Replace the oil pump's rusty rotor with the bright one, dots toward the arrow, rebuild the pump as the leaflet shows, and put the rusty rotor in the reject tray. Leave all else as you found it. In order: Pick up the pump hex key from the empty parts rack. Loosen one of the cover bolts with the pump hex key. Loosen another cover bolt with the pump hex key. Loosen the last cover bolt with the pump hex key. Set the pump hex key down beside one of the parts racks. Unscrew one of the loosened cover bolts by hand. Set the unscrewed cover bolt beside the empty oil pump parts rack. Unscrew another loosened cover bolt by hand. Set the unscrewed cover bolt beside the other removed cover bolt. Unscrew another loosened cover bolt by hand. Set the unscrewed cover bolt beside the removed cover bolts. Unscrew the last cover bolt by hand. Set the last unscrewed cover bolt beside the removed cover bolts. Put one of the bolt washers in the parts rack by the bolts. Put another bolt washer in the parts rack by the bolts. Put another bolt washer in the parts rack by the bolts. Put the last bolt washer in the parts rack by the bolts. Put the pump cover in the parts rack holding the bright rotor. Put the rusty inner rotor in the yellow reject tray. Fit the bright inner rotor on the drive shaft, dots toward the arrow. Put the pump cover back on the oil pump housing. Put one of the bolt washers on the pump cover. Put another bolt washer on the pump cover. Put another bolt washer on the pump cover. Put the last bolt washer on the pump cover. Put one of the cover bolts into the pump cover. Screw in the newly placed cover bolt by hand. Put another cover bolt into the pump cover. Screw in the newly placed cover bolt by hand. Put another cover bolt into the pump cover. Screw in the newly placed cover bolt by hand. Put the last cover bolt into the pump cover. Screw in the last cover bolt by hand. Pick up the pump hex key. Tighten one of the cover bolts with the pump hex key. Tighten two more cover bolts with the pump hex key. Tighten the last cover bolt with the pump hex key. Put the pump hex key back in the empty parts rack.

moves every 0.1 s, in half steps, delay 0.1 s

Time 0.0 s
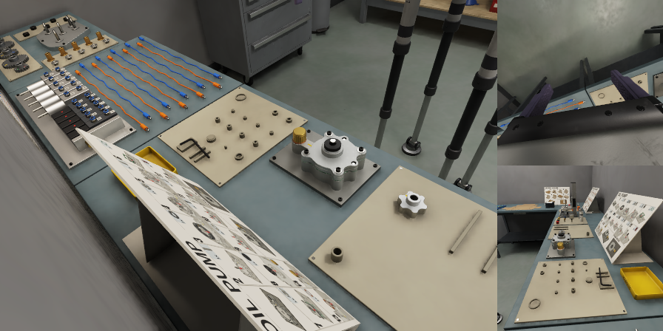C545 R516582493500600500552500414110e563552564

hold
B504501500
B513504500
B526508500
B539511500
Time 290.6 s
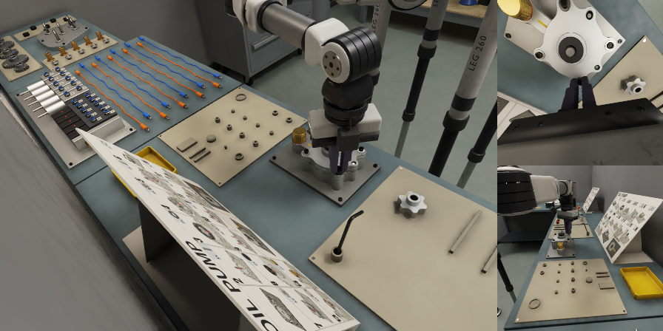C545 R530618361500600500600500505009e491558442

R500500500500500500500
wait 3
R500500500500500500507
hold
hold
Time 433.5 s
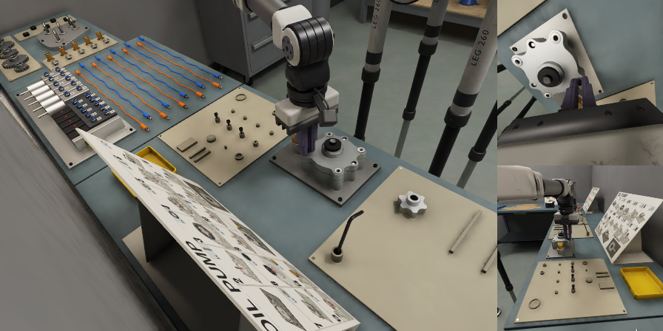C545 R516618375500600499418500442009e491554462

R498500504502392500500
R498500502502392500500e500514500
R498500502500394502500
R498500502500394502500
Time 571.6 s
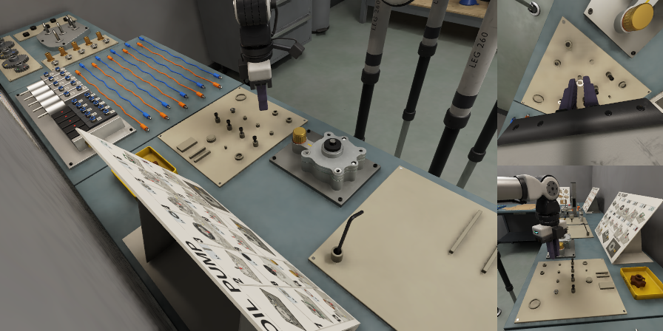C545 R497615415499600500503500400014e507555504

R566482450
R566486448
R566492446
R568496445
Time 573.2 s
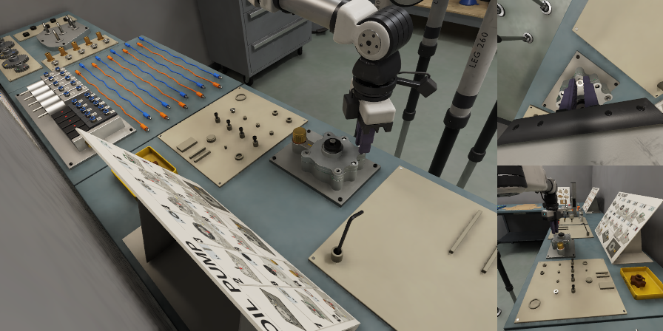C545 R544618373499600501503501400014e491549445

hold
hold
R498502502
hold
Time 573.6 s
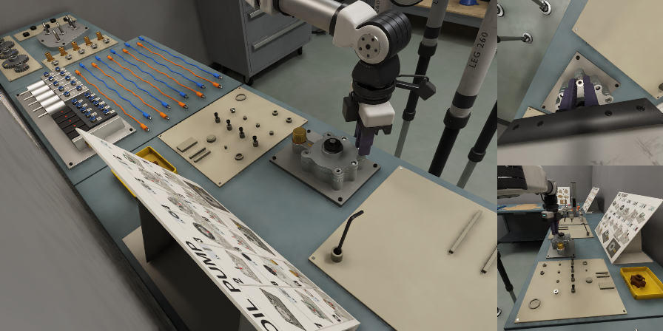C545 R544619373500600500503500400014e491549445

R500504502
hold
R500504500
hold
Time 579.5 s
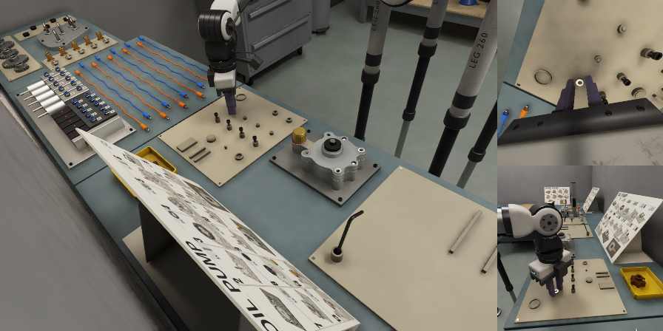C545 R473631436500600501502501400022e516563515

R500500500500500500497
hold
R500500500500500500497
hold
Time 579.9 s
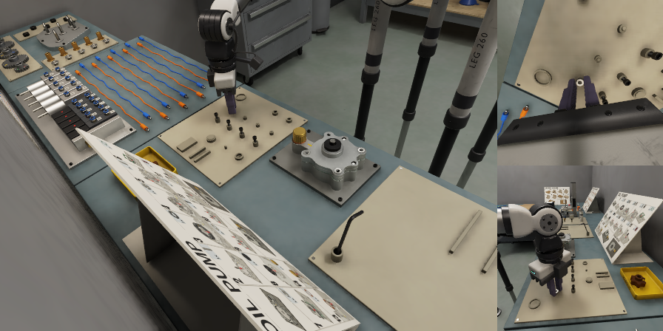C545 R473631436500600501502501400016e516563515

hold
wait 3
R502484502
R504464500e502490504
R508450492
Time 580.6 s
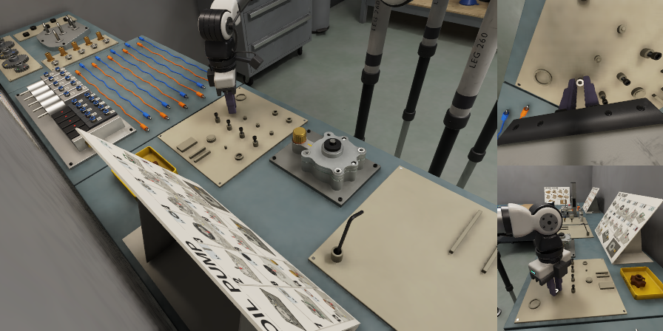C545 R473629436500600501502501400015e516562515

R517448483
R539462467500498500500
R558476452
R564484446
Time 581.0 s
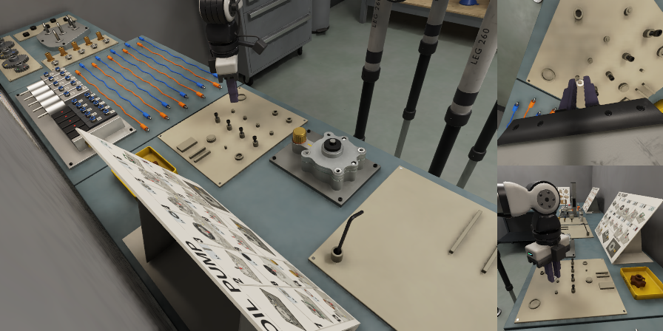C545 R478619432500600500502500400015e515558514

R564486446
R566484446
R568482445
R568486445
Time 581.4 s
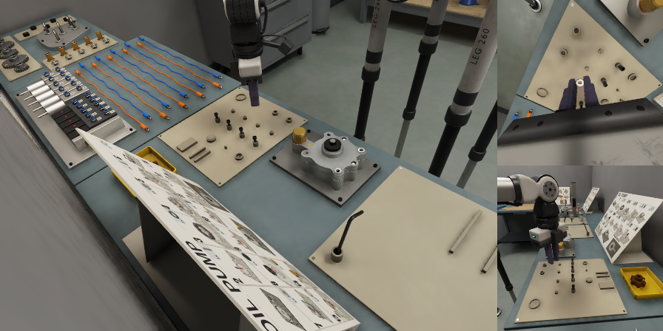C545 R492616420499600501503501400015e510555508

R566490446
R566494448
R566498448
R568498445
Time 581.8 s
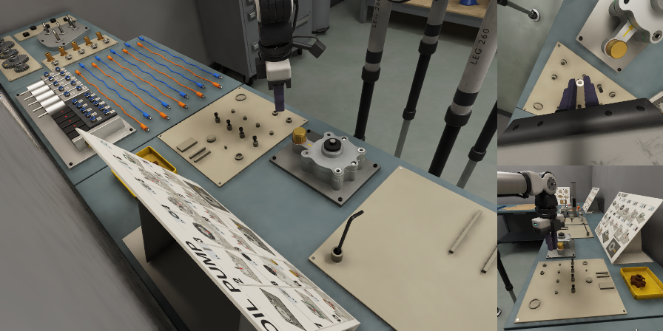C545 R507613408499600501503501400015e503553498

R568496443
R566498444
R562502446
R552510452
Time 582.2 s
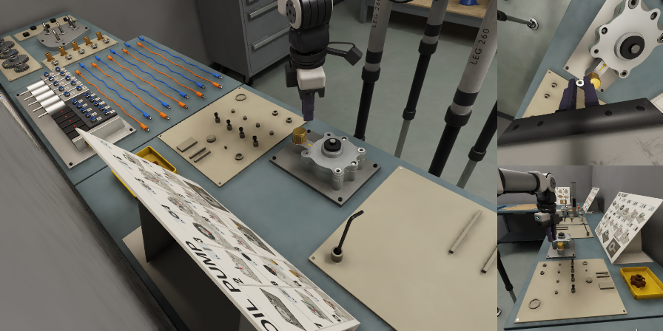C545 R521613396499600501503501400015e496551483

R539518461
R521526477498500498500
R506530494
R500518500
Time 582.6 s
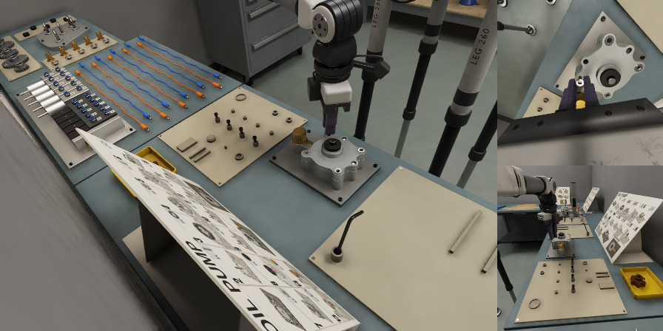C545 R530617388500600500503500400015e492552470

hold
R500500500
hold
hold
hold
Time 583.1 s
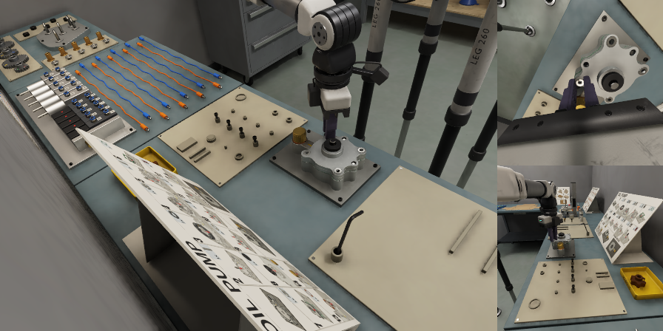C545 R530619388500600500503500400015e492553470

R500502502
hold
R502502500
hold
hold
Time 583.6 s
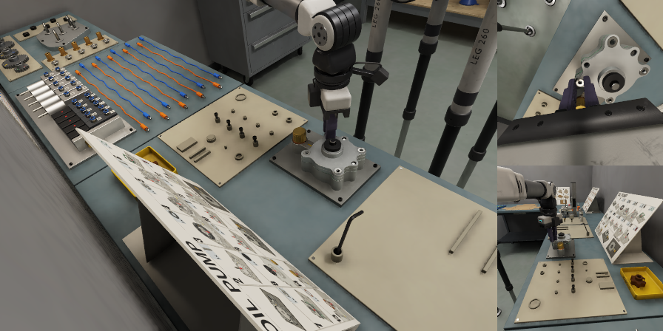C545 R530619388500600500503500400015e492553470

hold
R500500502500500500507
hold
hold
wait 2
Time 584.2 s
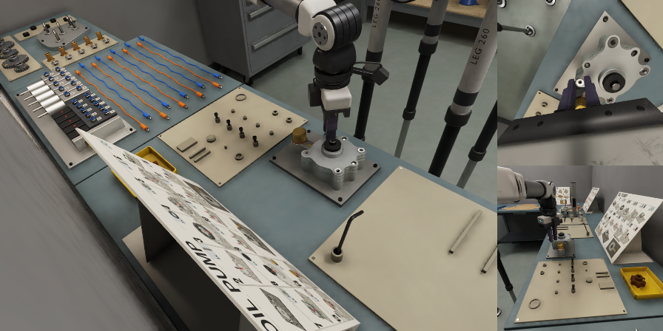C545 R530619388500600500503500400022e492553470

hold
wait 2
R500482500e502498500
R496466502
R475468515500502500500
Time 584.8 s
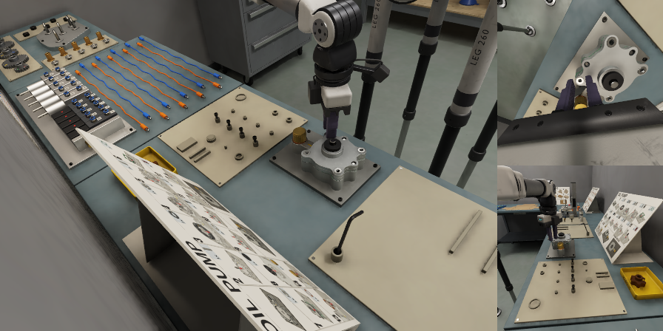C545 R530617388500600500503500400022e492553470

R449476530
R429486539
R419496541
R413506537
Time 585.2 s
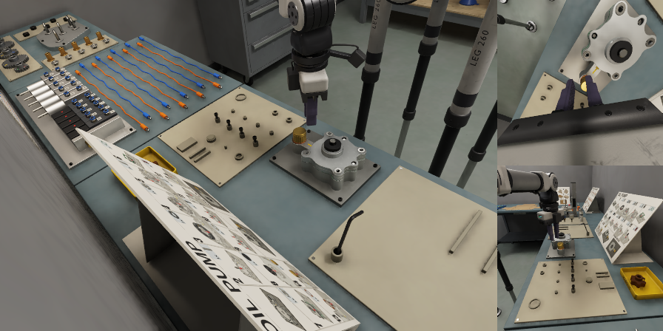C545 R518612395500600500502500400022e495551481

R411512533
R411514531502500502500
R411514529
R409512529e511518524
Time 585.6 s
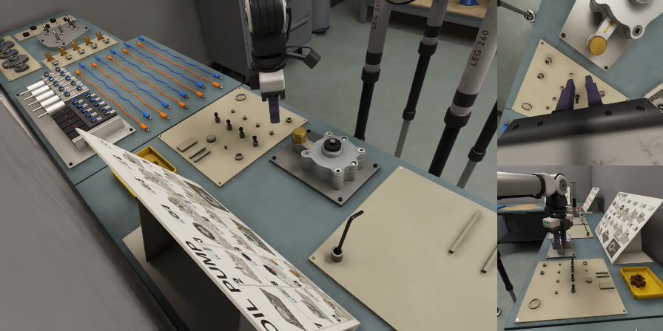C545 R499615402500600500502500400022e500554492

R411514529
R429522523
R453528516
R476532509
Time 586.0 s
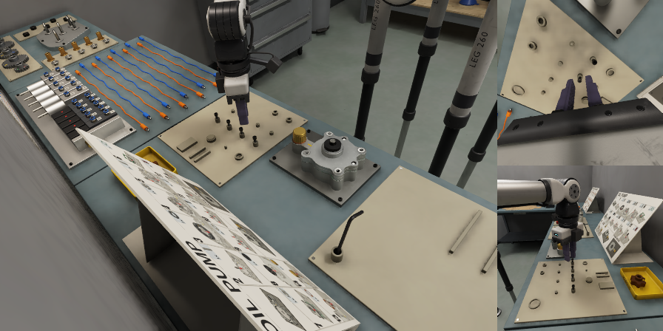C545 R482619408500600500502500400022e501557496

R492532502
R500520500
hold
hold
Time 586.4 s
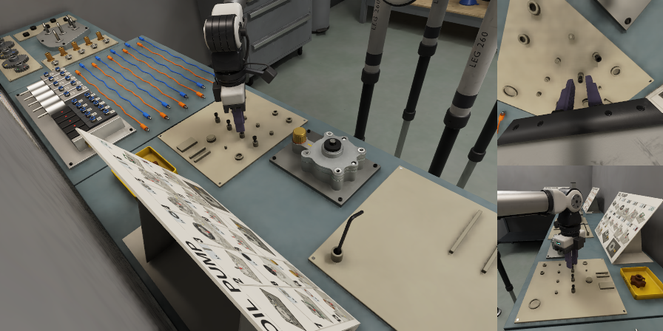C545 R480624408500600501502501400022e501560496

R500500500
R500502500500500500497
R500504500
R498506500
R498508500
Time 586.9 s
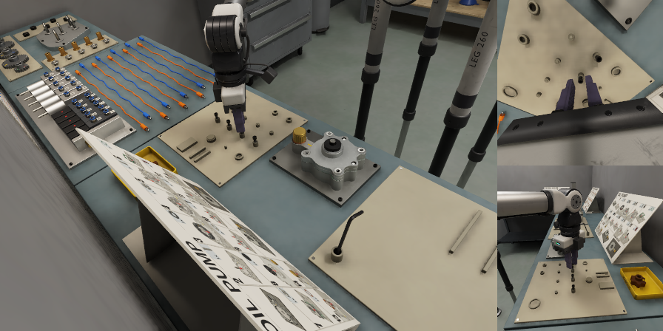C545 R480624408500600501502501400022e501560496

R500510498
R500508498
R500506500
hold
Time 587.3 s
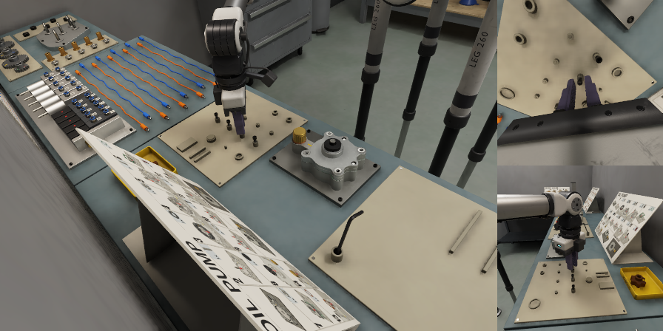C545 R480626408500600501502501400019e501561496

R500500500500500500503
hold
hold
hold
R500500500500500500497
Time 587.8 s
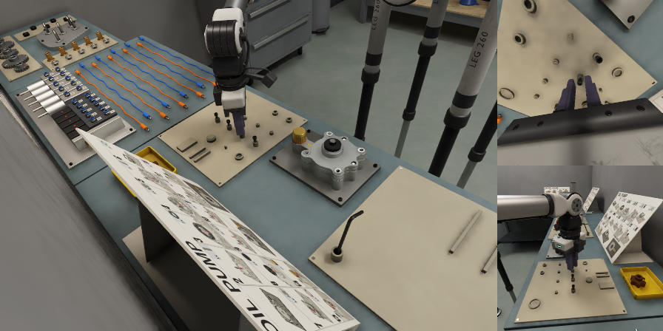C545 R480626408500600501502501400022e501561496

hold
hold
R500500500500500500493
hold
R500500500500500500495
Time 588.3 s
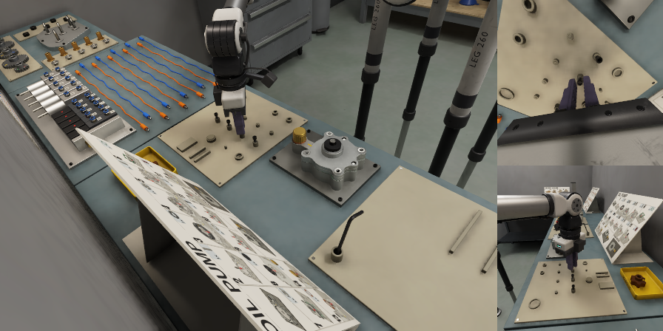C545 R480626408500600501502501400015e501561496

hold
R500500500500500500497
hold
R500500500500500500497
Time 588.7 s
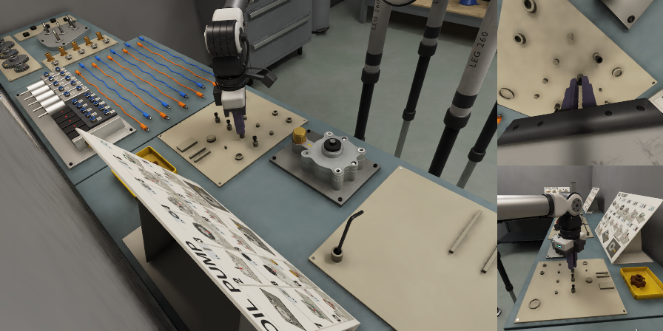C545 R480626408500600501502501400009e501561496

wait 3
R502484500
R504466498498496500500
R514454491498488500500
R526450487500478498500
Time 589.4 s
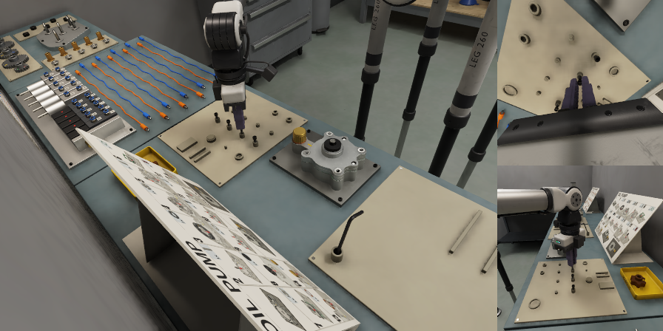C545 R481622408500600500504500400009e502560496

R535448483500470498500
R539452481500466500500
R539466483500466500500
R537482485500466500500
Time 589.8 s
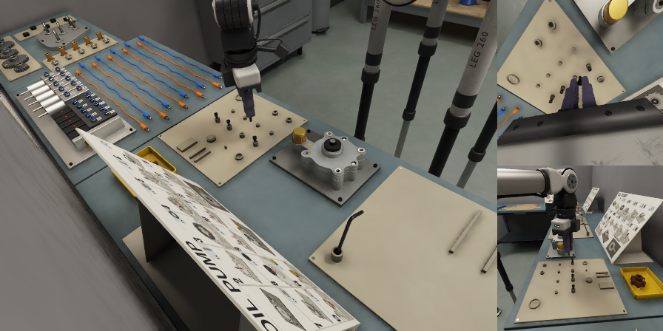C545 R488611404500600500527500404009e501554494

R538492487500466500500
R538496487500466500500
R536498487500466498500
R535496485500464498500
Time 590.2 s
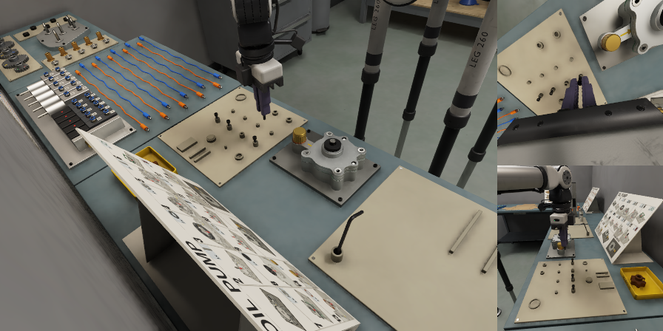C545 R497609401500600500550500414009e500553492

R533496485500466500500
R534496487500466500500
R536496487500466500500
R538496487500466500500
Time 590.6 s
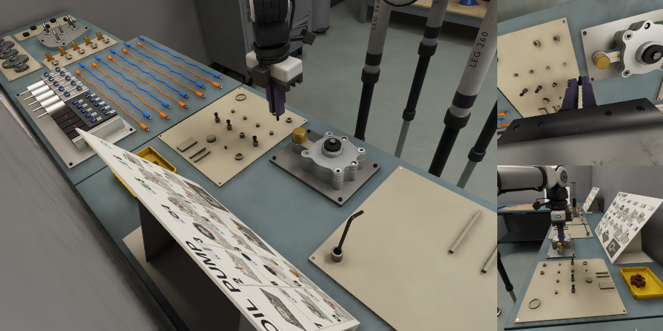C545 R504608398500600500571500430009e498553489

R538498487500466500500
R538498487500466498500
R536498487500466498500
R536498487500466500500
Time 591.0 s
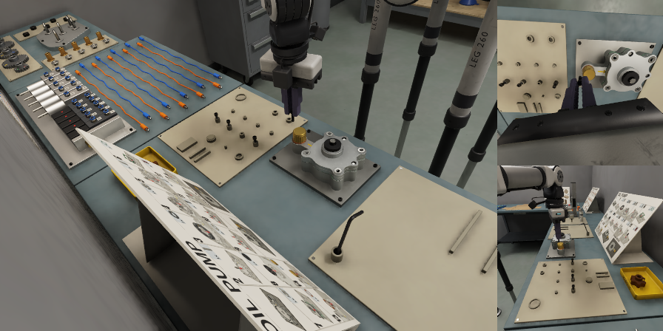C545 R512608395501600500587499451009e497554485

R538498487500464500500
R539498485500466500500
R545498482500466500500
R551502482500466500500
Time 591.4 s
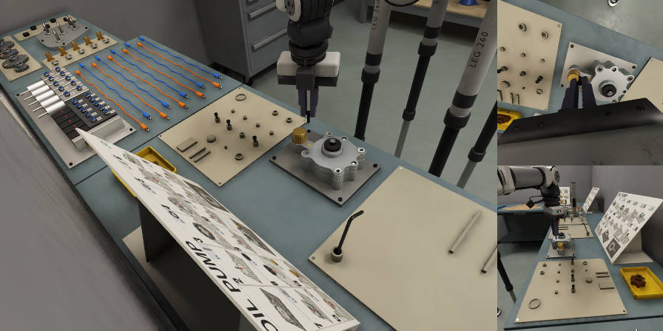C545 R521607392500600500597500475009e495554479

R547508482500468500500
R535514485500472500500
R520522491500480498500
R508528498500486498500
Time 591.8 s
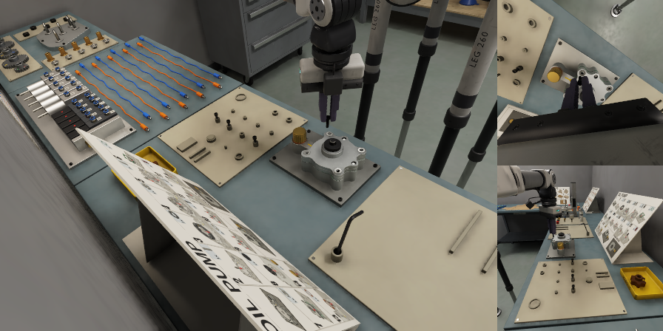C545 R530609388500600500600500498009e492555471

R502518500500492500500
R500506500
hold
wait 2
R500502500
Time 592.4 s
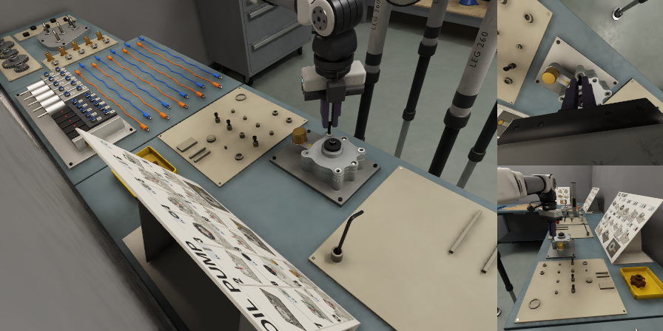C545 R530613388501600500600499502009e492557470

R500504498
R500504498
R500504500
R500504500
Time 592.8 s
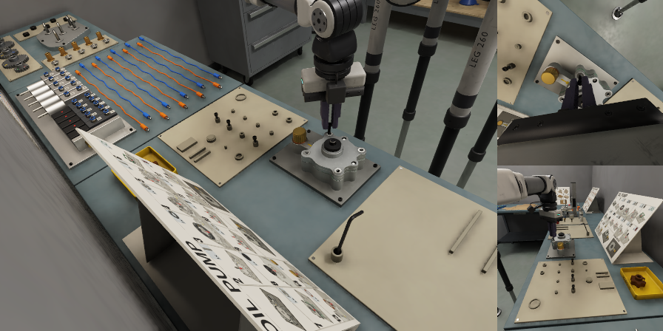C545 R530613388501600500600499502009e492557470

R500504500
R500504500
R502504500
R500504500
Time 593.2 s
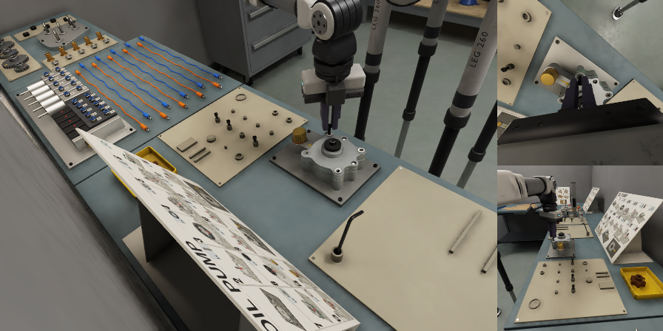C545 R530614388501600500600499502009e492558470

R500504500
R500504500
R500504500
R500504500
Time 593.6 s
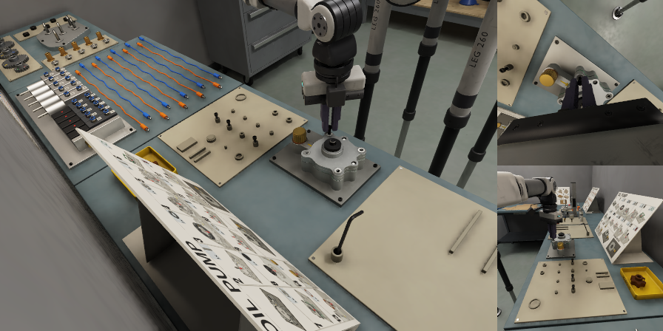C545 R530615388501600500600499502009e492558470

R500504500
R500504500
R500504500
R500504500
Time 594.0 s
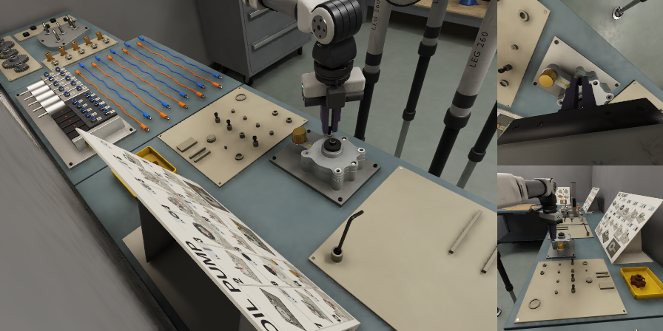C545 R530616388501600500600499502009e492558470

R500504500
R500504500
R500504500
R500504500
